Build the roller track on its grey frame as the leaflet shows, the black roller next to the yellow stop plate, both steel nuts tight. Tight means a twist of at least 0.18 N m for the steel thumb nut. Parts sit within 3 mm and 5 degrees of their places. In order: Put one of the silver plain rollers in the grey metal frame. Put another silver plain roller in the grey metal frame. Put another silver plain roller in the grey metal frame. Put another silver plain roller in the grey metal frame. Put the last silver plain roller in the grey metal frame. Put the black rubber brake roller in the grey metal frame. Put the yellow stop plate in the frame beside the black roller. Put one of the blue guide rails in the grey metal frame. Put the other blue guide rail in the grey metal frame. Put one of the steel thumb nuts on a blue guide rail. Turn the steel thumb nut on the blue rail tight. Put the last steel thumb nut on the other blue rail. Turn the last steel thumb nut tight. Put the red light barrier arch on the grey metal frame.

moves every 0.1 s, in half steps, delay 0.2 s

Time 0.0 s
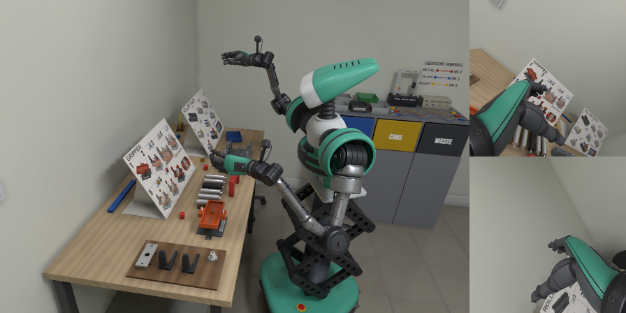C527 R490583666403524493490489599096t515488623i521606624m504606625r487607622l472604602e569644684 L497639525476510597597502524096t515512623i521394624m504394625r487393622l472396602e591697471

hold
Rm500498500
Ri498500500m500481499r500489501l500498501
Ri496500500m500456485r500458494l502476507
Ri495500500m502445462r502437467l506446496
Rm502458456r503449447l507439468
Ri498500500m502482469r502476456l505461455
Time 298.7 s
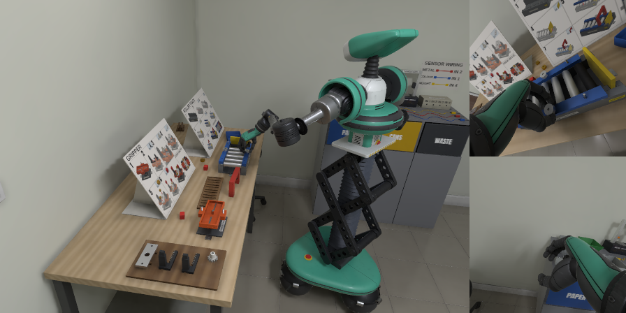C527 R659659769465579550535461585036t515521624i524573625m506573625r490540566l479539560e736663684 L522691631500600500598500480018t515471624i524438624m507437625r490460562l479460556e554620544

L502498501501604498500t500481494i499507498m499509496r500500497l500500498
L502498501501588498500l500500498
L499498502503564499500t501482494r500499497l500500498
L499498502503544499500e496468514
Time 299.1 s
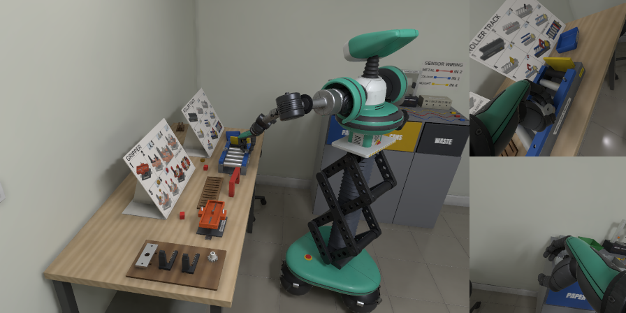C527 R659659769465579550535461585036t515521624i524573625m506573625r490540566l479539560e736663684 L523691631500600499561499421017t514470624i524439625m506437625r490460559l479460553e554596543

L499498502501532498500i499506498l500499498
L500498504500530500500t501483494r499499499
L500498504500528500500t500487496i499503499m500506498e489464533
L496498502502526501500t500485495i499504499m500507497r500498499
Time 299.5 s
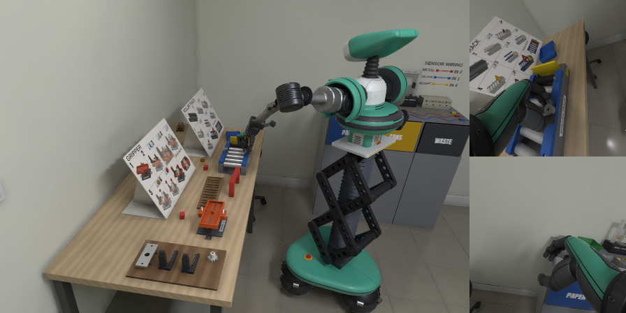C527 R659659769465579550535461585036t515521624i524573625m506573625r490540566l479539560e736663684 L522691631500600499538499408017t514470624i524439624m506438625r490459557l478459551e553590547

L497496501502526501500t500482495i499505499m500508497
L499498502502530501500t500480494
L497498501500544500500i499506498
L497498501498562499500
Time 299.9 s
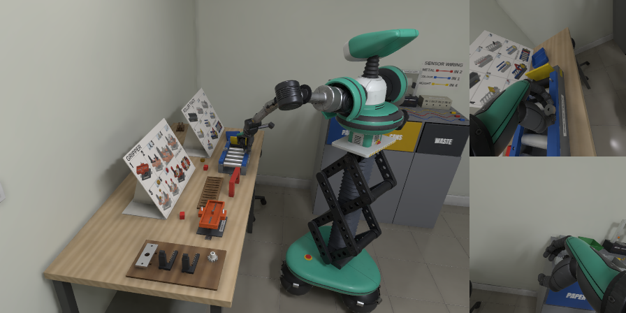C527 R659659769465579550535461585036t515521624i524573625m506573625r490540566l479539560e736663684 L522691631499600500520500402018t514471624i523439625m506438625r490457556l478458551e553594545

L498498503500576500500
L498498503500590500500t499482494m500509496
L497498501500606500500
L497498501498618499500
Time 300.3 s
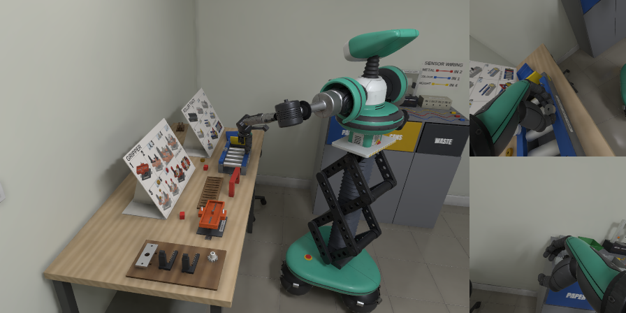C527 R659659769465579550535461585036t515521624i524573625m506573625r490540566l479539560e736663684 L523691631499600500472500404017t515471624i523439625m506438625r490457556l478458551e554613543

L499500502498622499500
L501500503498622499500
L501500503497620501500t498483494
L502498504497588501500
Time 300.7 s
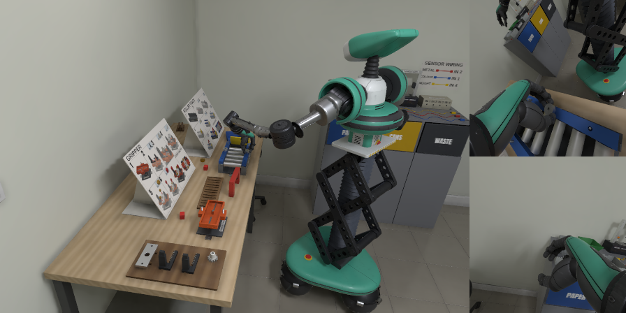C527 R659659769465579550535461585036t515521624i524573625m506573625r490540566l479539560e736663684 L522691631500600501411500455017t515470624i524438625m506437625r490457556l478458551e551636560

L502498504496544500500
hold
hold
hold
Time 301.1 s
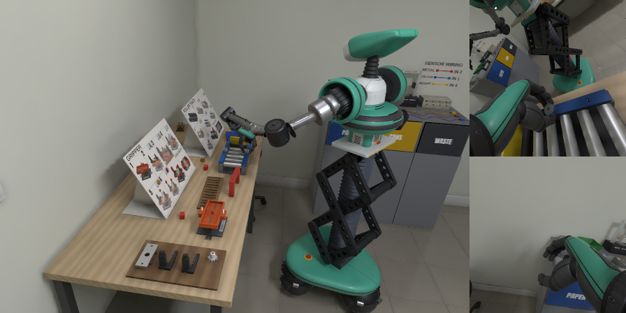C527 R658659769465579550535461585036t515521624i524573625m506573625r490540566l479539560e736663684 L522691631500600500400500493017t514470624i524438625m507437625r490457556l478458551e549638570

L502498504500502500500
Lt497482494i499506498
Le504514505
Lt498485496i499505499m499507497e508520507
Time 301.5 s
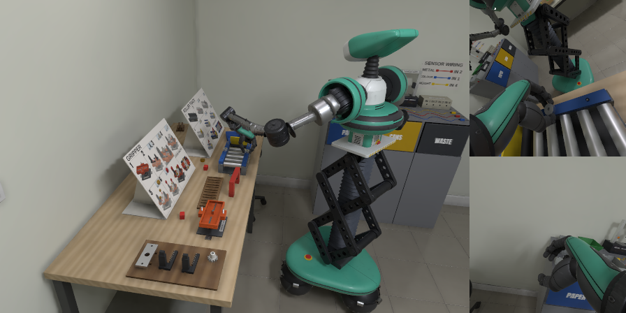C527 R658659769465579550535461585036t515521624i524573625m506573625r490540566l479539560e736663684 L522691631500600501400500493017t514470624i524439625m507437625r490457556l478458551e549638570

L502500504497498501500t500495499i500502500m500503499
L502500504497490501500t501500500i500499500m500499500e509514501
L501500503499456502500t501501500i500498500
L502500501500416500500t500502500i500498500m500498500
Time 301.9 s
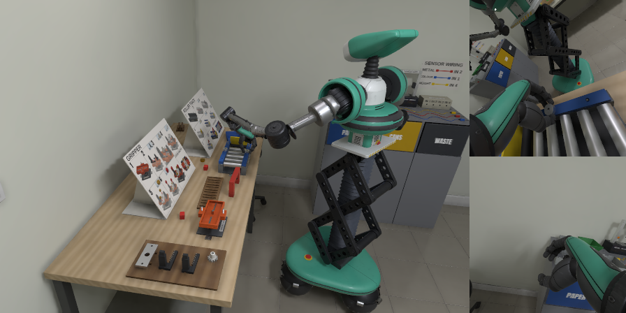C527 R659659769465579550535461585036t515521624i524573625m506573625r490540566l479539560e736663684 L522691631500600500400500491019t514472624i524438625m507437625r490457556l478458551e550641570

L500498500500390500500t500502500i500498500m500498500
L499498497500382500500t500505500i500495500m500494500r500500501l500500501
L499498497500384500500i500494500m500494500r500502504l500501503
L502498501501388498500i500495500r500501503e547478409
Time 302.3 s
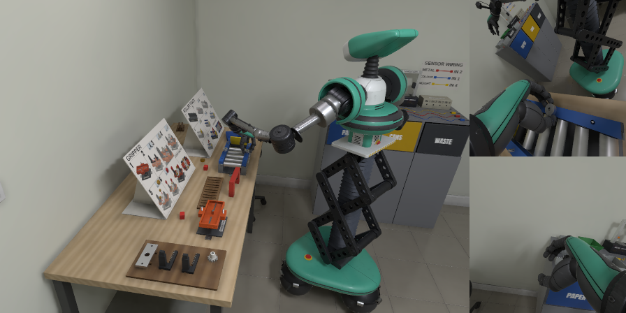C527 R659659769465579550535461585036t515521624i524573625m506573625r490540566l479539560e736663684 L522691632499600500427499432026t514475624i524435625m506434625r490457556l478458551e555640555

L502498501501388498500t501501500i500497500r500502506l501502505e557500424
L502500501502386501500l500500503
L501500498502386501500r500500504l500500503e557514450
L501500498500388500500r500500502l500500502
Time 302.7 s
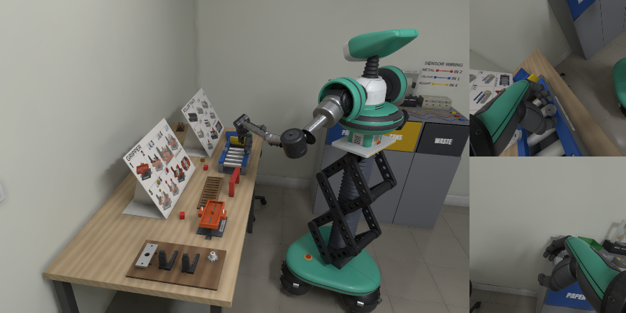C527 R659659769465579550535462585036t515521624i524573625m506573625r490540566l479539560e736663684 L522691631500600499496499400033t515478624i524429625m506429625r490460562l479460556e565638539

L501500498500386500500r500500502e546548493
L500502500499382502500l500500501
L499500502501378503500t500495500i500504500m500505500r500500502l501501502
L497498501499378502500t500489500i500510500m500510500
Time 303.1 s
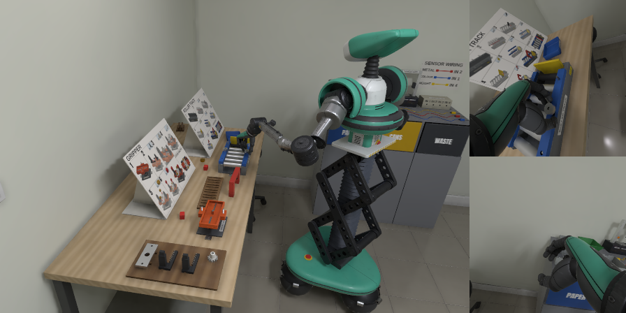C527 R659659769465579550535462585036t515521624i524573625m506573625r490540566l479539560e736663684 L523692631501600500567499426034t515478624i524429625m506429625r490459565l478460558e574646536

L498498499499378502500t500496500i500501500m500501500
L498500499499376502500t501489497i499505499m500504498r500500498l500500498
L502500501499398502500t502483495i498507498m499506497r500500497
L502498504499442502500t503480494i499509498m499509497l501500497
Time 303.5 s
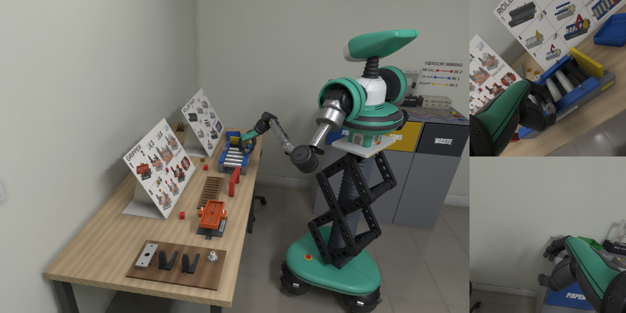C527 R659659769465579550535461585036t515521624i524573625m506573625r490540566l479539560e736663684 L522692631501600501600499499022t514471624i524434625m507434625r491459566l479461559e576661551

L499498502497500501500r499500497l501499497
L497498501497560501500i499510497m500507498r499500497
L497498501499600502500l500500498
L499496502500618500500t503482494r500500497l500500498
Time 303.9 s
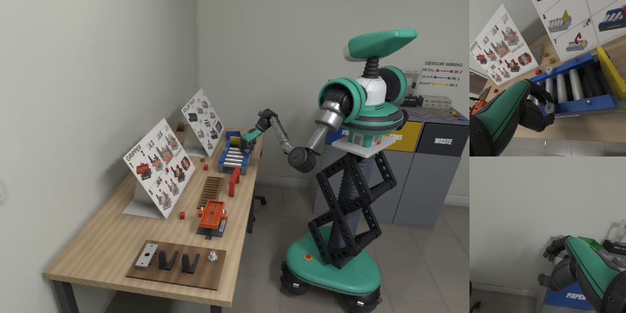C527 R659659769465579550535461585036t515521624i524573625m506573625r490540566l479539560e736663684 L523692631500600500600500507017t514469624i524436625m506438624r490460562l479460555e576662554

L498496503500622500500l500500498
L500498504500622500500
L501498505502620501500r500499497l500499498
L506498506503616499500
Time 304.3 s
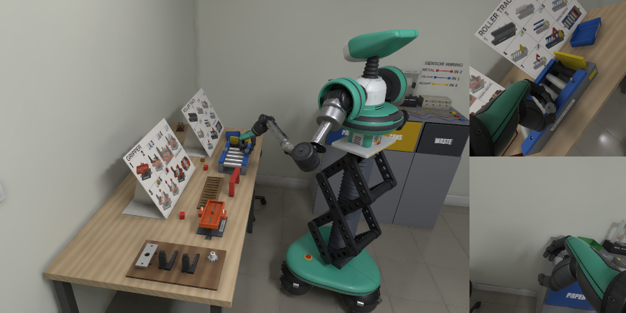C527 R658659769465579550535461585036t515521624i524573625m506573625r490540566l479539560e736663684 L522692631500600498573499432017t516469624i523434625m506439624r490460559l479460553e574646537

L508496507502612497500e452442506
L514496508502612497500i501513497r500499499l500499499e449462528
L521496508500612496500t503485495i502514497m500501500e449486546
L526498504499612495500m500501500r500498499e454512561
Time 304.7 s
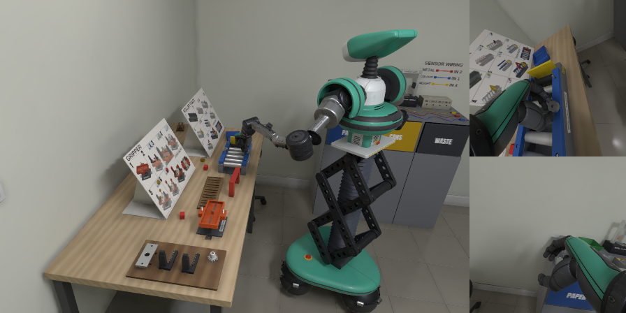C527 R657659769465579550535461585036t515521624i524573625m506573625r490540566l479539560e736663684 L519692631498600500506500400007t514461622i520433626m506444622r490459557l478459551e565634537

L532498498497612493500i502512497m500502500e464540576
L529498494498614496500t504495499e466548592
L521502489498620496500t506498500i500509497m500502500
L512504488497622498500t508500501i500507498m500502500
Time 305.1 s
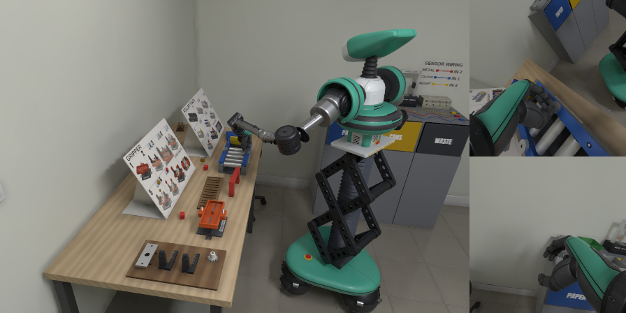C527 R659660770465579550535462585036t515521624i524573625m506573625r490540566l479539560e736663684 L521691633498600501437500422000t508454619i522439625m506443623r490457556l478458551e556639552

L507506488494622499500t508504503i500505499m500501501e462498599
L504508489494590499500t508507504i500504500m500500501e470482566
L500508488494546499500t508508504i500503499r500500501l501500501
L498508487t507509504i500503499m500499500r500501502l501501502
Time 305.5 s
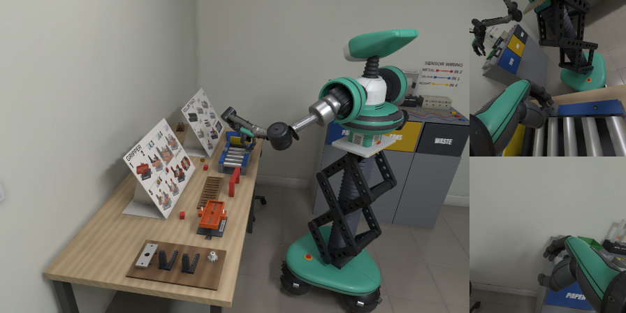C527 R659660770465579550535462585036t515521624i524573625m506573625r490540566l479539560e736663684 L523690633500600502401500487000t508454620i523439626m506442625r490457556l478458551e550640569

Li500502499r500501504l501501503
Lt508509504r500501504l500501503
Lt508509504m500499500r500500502
L497510489496498500500t507513504i500498500m500496501r500500502l500500502
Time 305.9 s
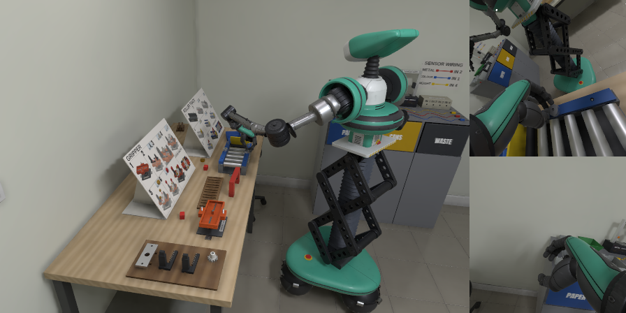C527 R659659770465579550535462585036t515521624i524573625m506573625r490540566l479539560e736663684 L523690633500600502400500493000t507455620i524439626m506441625r490458560l479459554e549639570

L496510488496484500500t506519504i500493500m500491501r500500502l500500503e498488485
L494510490496444500500t506522504i500491500m500489500e503478453
L494510490496406500500t507522504r499500502e511468418
L498510492497386498500t510518503r499500502l500500502
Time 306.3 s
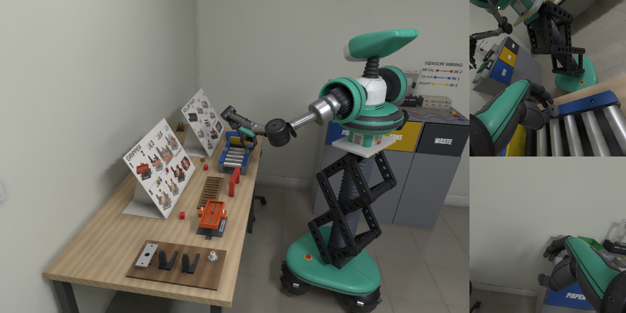C527 R659659770465579550535462586036t515521624i524573625m506573625r490540566l479539560e736663684 L522690632499600502402500478017t507465622i524433626m506433625r490458562l478460557e549637566

L501502498498380499500t506507501
L503496502500378500500t502500500r500500502
L505496503501384498500t499497500r500501501l501501501
L505498503503400499500
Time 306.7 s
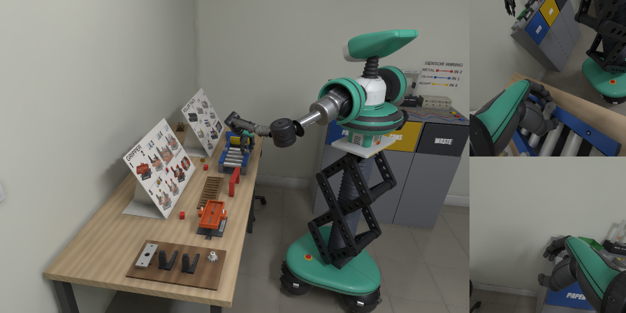C527 R658659769465579550535461585036t515521624i524573625m506573625r490540566l479539560e736663684 L522691631499600499448499415037t517481624i524429626m506429625r490458564l478460559e553624546

L503502502501414498500t499498500r500501501e501382494
Re500500500 L502504501500424500500
L502502501503440499500e498432515
L502496501502458501500
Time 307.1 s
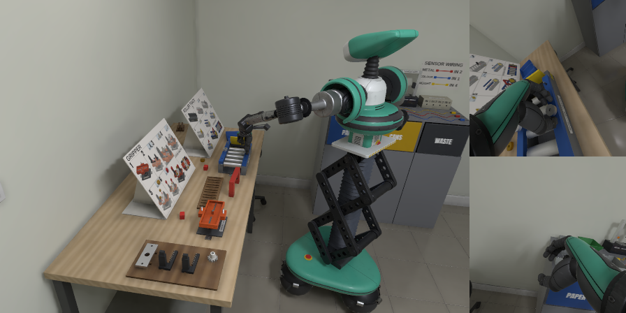C527 R659660769465579550535462585036t515521624i524573625m506573625r490540566l479539560e736664684 L522692631500600499508499400034t515478624i524429626m506429625r490459565l479461560e554601543

L503502499500466500500
L504502500501468498500
L503500502501468498500
L499498502501468498500
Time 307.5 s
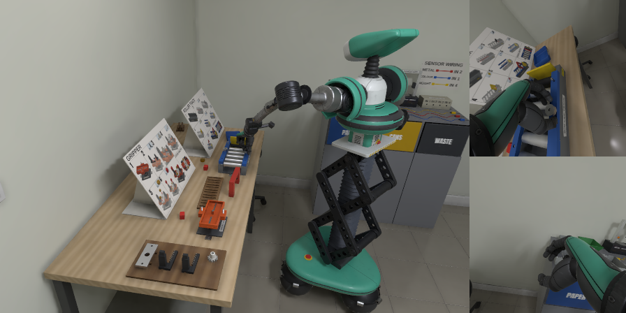C527 R659659769465579550535462585036t515521624i524573625m506573625r490540566l479539560e736663684 L522691631500600499534499406034t515478624i524429626m506429625r490459566l479461560e552589548

L498498499500466500500
L499500497500452500500
L500500500499430502500
L499500502501412503500t500497500i500504500m500502500
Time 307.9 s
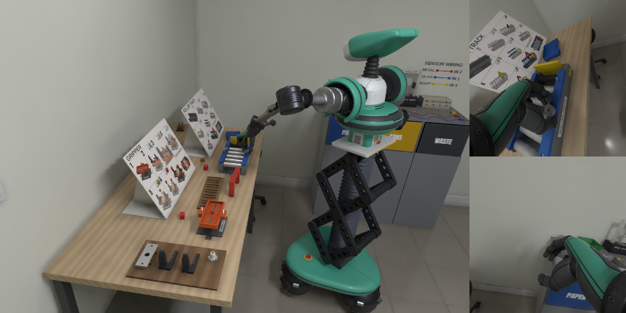C527 R659659769465579550535461585036t515521624i524573625m506573625r490540566l479539560e736663684 L523691631501600500557499418034t515478624i524429626m506429625r490459566l479461560e554596543

L497500501501396503500t500492500i500506500m500508500
L498500499500386500500t500490500i500506500m500510500
L499500497500380500500t500495500i500506500m500504500
L500500496498386499500t500499500i500503500m500501500
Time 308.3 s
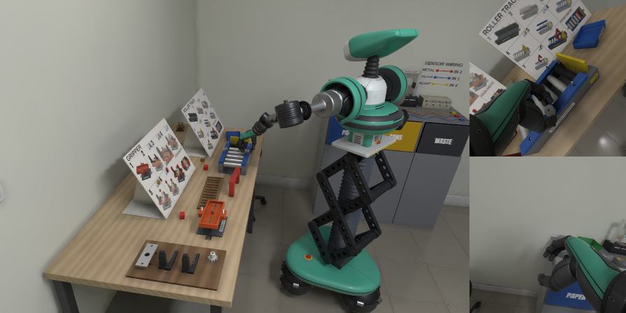C527 R659659769465579550535461585036t515521624i524573625m506573625r490540566l479539560e736663684 L522691632500600501596500471023t515473625i524434626m506436625r490459566l479461560e554614543

L502502497498424499500t501492498i499504499m500502499l500500499
L503502499497474498500t502485495i499506497m500507497r500500497l500500497
L501502498497540501500t502480494i498508497m500510496l501500497
L500500500497588501500t502482494r500500497
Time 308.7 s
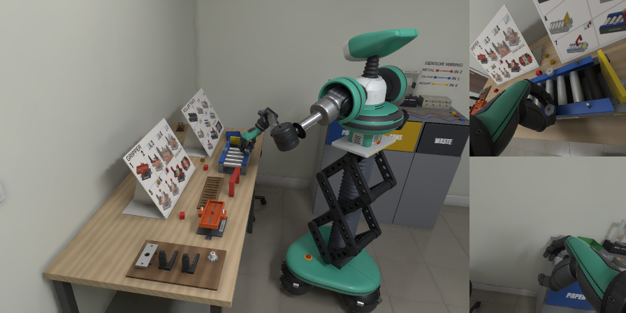C527 R658659770465579550535462585036t515521624i524573625m506573625r490540566l479539560e736663684 L522691632500600501597500523018t514470624i524438625m506436625r490459565l478461559e555635551

L500500500500616500500t502481494i499508498m500510496r500500497l501499498
L502500501498620499500l501500498
L502500501500612500500t500481494r500500497l500500498
L502500501499602497500r500499497l500500498
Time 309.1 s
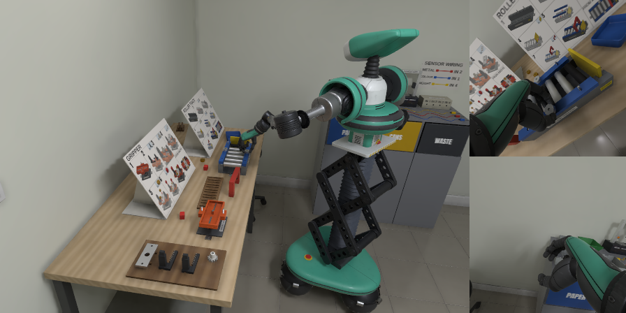C527 R659659769465579550535461585036t515521624i524573625m506573625r490540566l479539560e736663684 L522691631500600499590500457017t516470624i524439625m506437625r490460561l479460555e554610542

L502500501501586498500
L501500503503560499500r500499497l500499498e498460511
L501498503503540499500
L501498503501532498500
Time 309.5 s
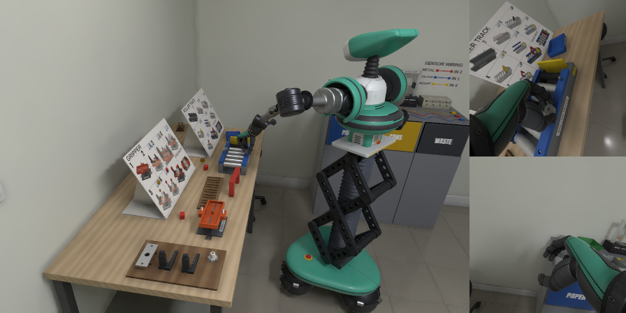C527 R659659769465579550535461585036t515521624i524573625m506573625r490540566l479539560e736663684 L522691631500600499551500414017t516470624i524440625m506437625r490459558l479460553e554594544

L501500503500532500500t500481494r500499499l500499499e490462532
L498500503500530500500
L499498502502528501500
L499498502502530501500
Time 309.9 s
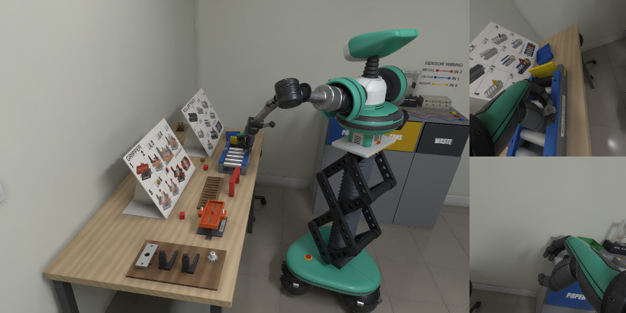C527 R659659769465579550535461585036t515521624i524573625m506573625r490540566l479539560e736663684 L522691631500600499532499405017t516470624i524440625m506438624r490458557l478459552e552588549

L497500501500540500500
L497500501498558499500
L499500502500572500500
L499498502500586500500t498481494i499507498r500499499
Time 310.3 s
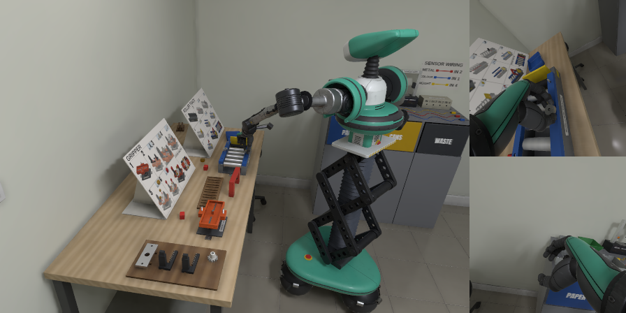C527 R659659769465579550535461585036t515521624i524573625m506573625r490540566l479539560e736663684 L522691631500600499505499400017t516470624i524439625m506438624r490458556l478459551e554601543

L499500502500602500500
L498500499500614500500
L500500500500620500500e483618595
L501502503497622501500
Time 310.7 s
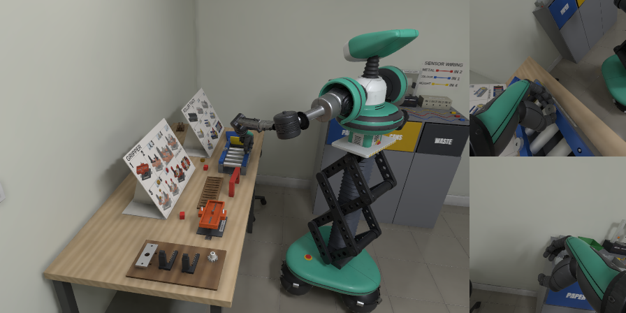C527 R659659769465579550535461585036t515521624i524573625m506573625r490540566l479539560e736663684 L522691631500600501442501418017t516470624i525439625m506437625r490457556l478458551e553626547

L501502503497624501500t498483494
L501500503496602500500
L501500503496558500500
hold
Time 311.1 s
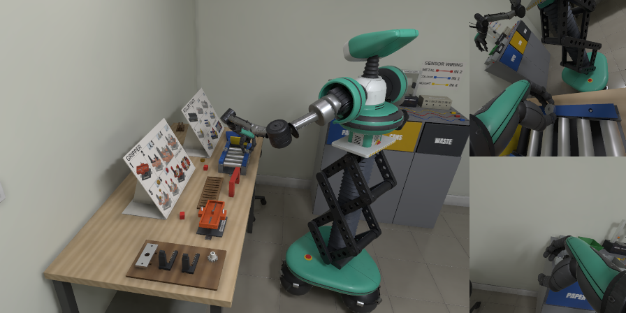C527 R659659769465579550535461585036t515521624i524573625m506573625r490540566l479539560e736663684 L522691631500600502401500484017t516470624i525439625m506437625r490457556l478458551e549638567

L502500501497504501500
hold
Lt498485495i498505498m500508497
Lt499494498i499502499m500503499
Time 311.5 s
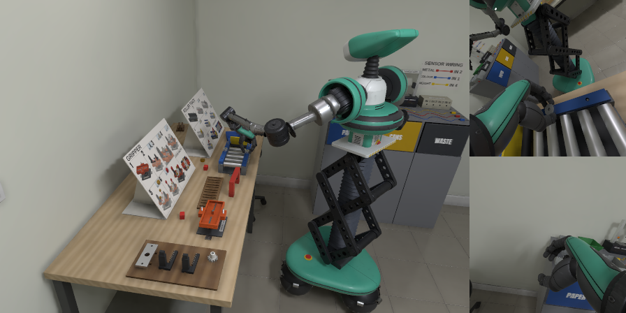C527 R659659769465579550535461585036t515521624i524573625m506573625r490540566l479539560e736663684 L522691631500600501400500493017t516470624i524439625m506437625r490457556l478458551e549638570

L501500503499492502500t500501500i500499500m500499500
L501500503499462502500t500501500
L501500503500428500500t500501500i500498500m500498500
L500500500500406500500t500502500i500498500m500497500e514470418
L498498499500398500500t500504500i500494500m500494500r500501501l500500501
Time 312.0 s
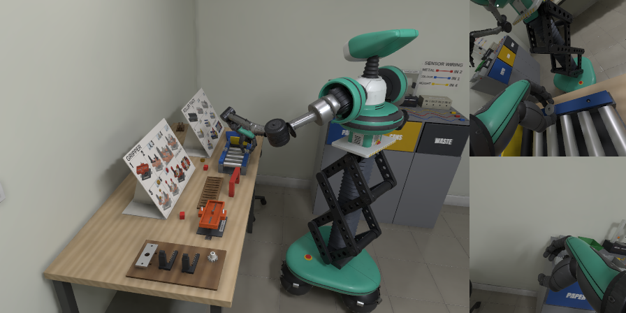C527 R659659769465579550535461585036t515521624i524573625m506573625r490540566l479539560e736663684 L522691632500600500403500477021t516472624i525437625m506436625r490457556l478458551e550637564

L501498498500396500500t500506500i500492500m500494500r500502504
L500496500501396498500t499504500l501502505
L502498501501396498500i499497500r500501507l501501503
L501498503502398501500r500501505
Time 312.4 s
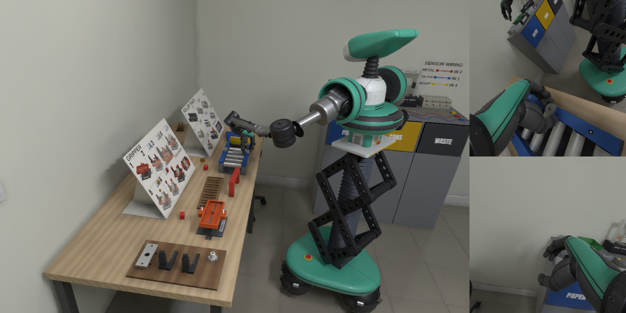C527 R659659769465579550535461585036t515521624i524573625m506573625r490540566l479539560e736663684 L522691631500600500440499420032t516477624i525430625m506430625r490459558l478459552e553625547

L502500504502416501500r500501504l501502503e497364493
L502500501502436501500r500500502
L500500500500450500500r500500502e498436515
L499502497500452500500l500500501
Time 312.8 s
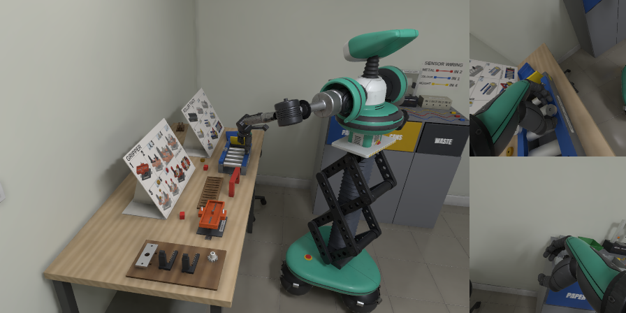C527 R659659769465579550535461585036t515521624i524573625m506573625r490540566l479539560e736662684 L522691632500600500500500400035t515478624i524429625m506429625r490460564l479461557e553600543

L502500501503462499500l500499501
L504496505e495456527
L503500502500494500500l500499501e501508494
Le508540467
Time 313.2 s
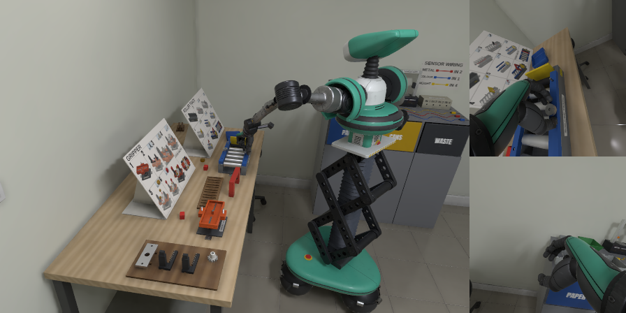C527 R659659769465579550535461585036t515521624i524573625m506573625r490540566l479539560e736663684 L522691631500600500529500404035t515478624i524429625m506429625r490460566l479461558e552587550

Le508540470
Le508536475
Le508532479
L499498502e509530477
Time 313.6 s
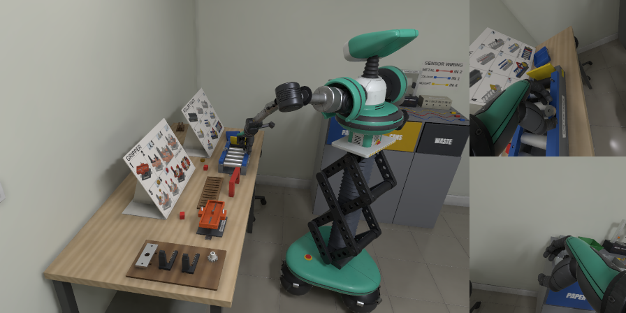C527 R659659769465579550535461585036t515521624i524573625m506573625r490540566l479539560e736663684 L522691631500600500530500404035t515478624i524429625m506429625r490460566l479461559e554594544

L500500500500496500500t500497500i500503500m500502500e507526484
L501498498500478500500t500491500i500509500m500508500e507514488
L502502497498460499500t500498500i500501500m500500501
L500498500500450500500t501493498i500503499m500503499r500500499l500500499e505514491
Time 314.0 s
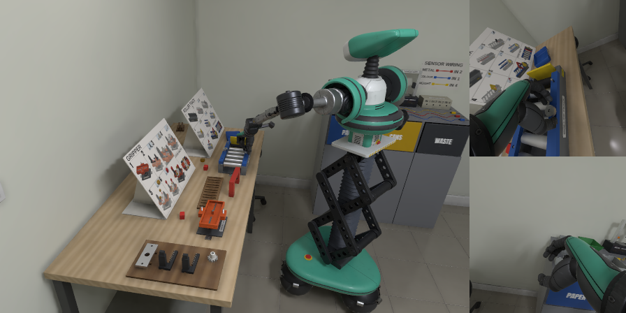C527 R659659769465579550535461585036t515521624i524573625m506573625r490540566l479539560e736663684 L522691632500600500531500405032t515477624i524430625m506430625r490460566l479461559e555599541

L499500502500444500500t501486496i499506498m500506498r500500497l500500497
L499498502502428501500t502479494i499511497m499511496
L499498502502416501500t502481495i499508498r500500497l501500497
L498496503502438501500r500500497l501499498
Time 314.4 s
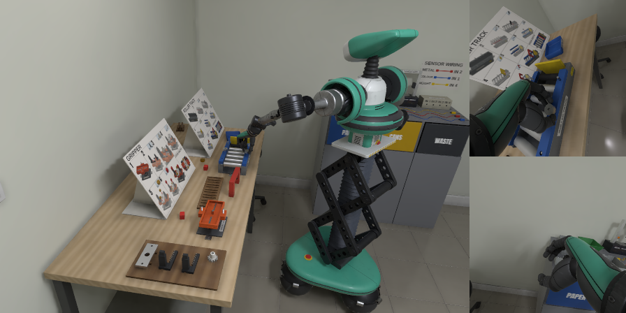C527 R659659769465579550535461585036t515521624i524573625m506573625r490540566l479539560e736663684 L523692631501600499562499422019t515470623i523437624m506436624r490460564l479461557e556602540

L496498502500478500500l501499498
L497498501499532502500i499506499m500508498r500500497l500500498
L498498499497570501500l500500498e511470486
L498498499498580499500t502482494r500499497l500500498
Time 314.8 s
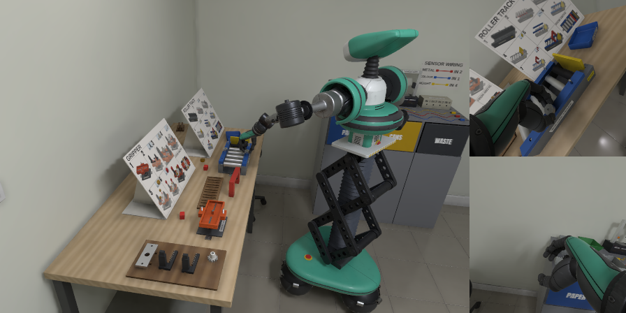C527 R659659769465579550535461585036t515521624i524573625m506573625r490540566l479539560e736663684 L523691631500600500584500445017t514469624i523438624m506436624r491460561l479460555e555605541

L499498502501570498500
L499500502502560501500
L498500503502556501500i499507497r499499498l500499499
L496498502500556500500
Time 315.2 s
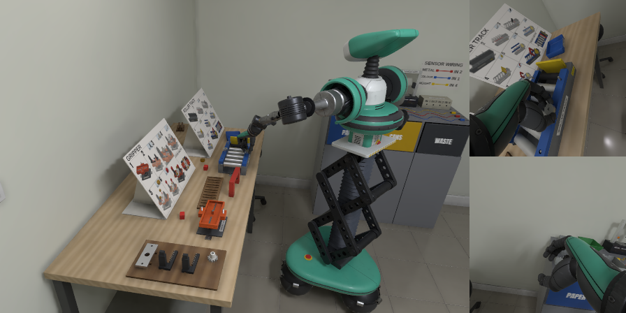C527 R659659769465579550535461585036t515521624i524573625m506573625r490540566l479539560e736663684 L523691631500600499547499412017t516469624i523437625m506437625r491459558l479460552e556602539

L498498503500558500500
L498498503500560500500t498482494i499507498m500506497r500498499l500499499
L498498503503568499500
L498498503501586498500
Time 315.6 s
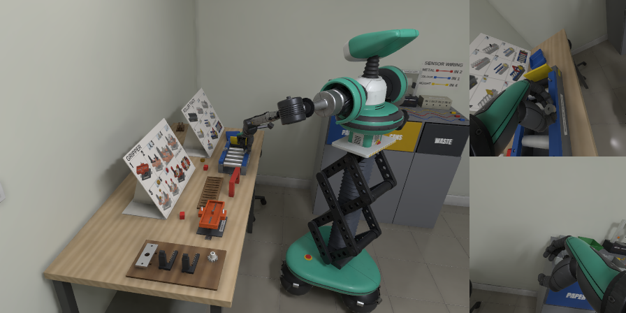C527 R659659769465579550535461585036t515521624i524573625m506573625r490540566l479539560e736663684 L522691631499600499511499401017t518469624i523437624m506438624r490458556l478459551e555605541

L500498504501600498500t495482494
L501498503501606498500
L503500502501606498500t494482494i499509497m501503498
L504500500500606500500
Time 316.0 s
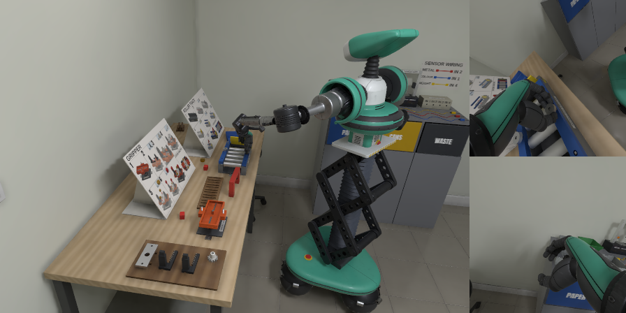C527 R659659769465579550535461585036t515521624i524573625m506573625r490540566l479539560e736663684 L522691631499600500453500412017t518469624i523436625m505439624r490457556l478458551e551618548

L506500501498606499500
L507500500498606499500
L505500499498586499500t492483494i499511497m501502500e485522572
L507500497498548499500
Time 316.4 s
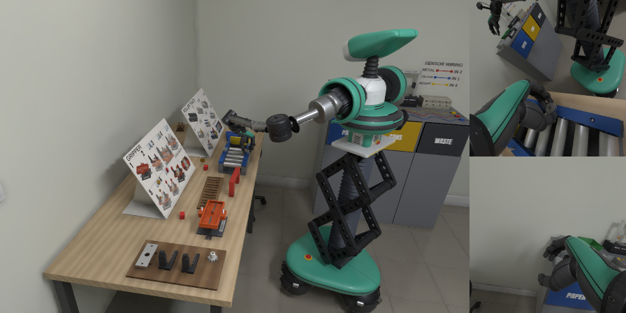C527 R658659770465579550535461585036t515521624i524573625m506573625r490540566l479539560e736663684 L522691632500600501407500464017t520469624i523435625m505439623r490457556l478458551e547631564

hold
L504498493497504501500
hold
Lt501483494
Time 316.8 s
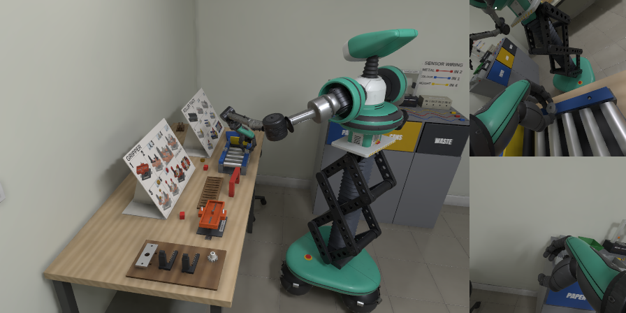C527 R658659770465579550535461585036t515521624i524573625m506573625r490540566l479539560e736663684 L522691632500600501400500492016t512469623i523436625m506440623r490457556l478458551e546632569

Lt501488496i499507498
Lt500496499i500503499m500501500
Lt499500500i500499500m500499500
L503500495t499501500m500498500
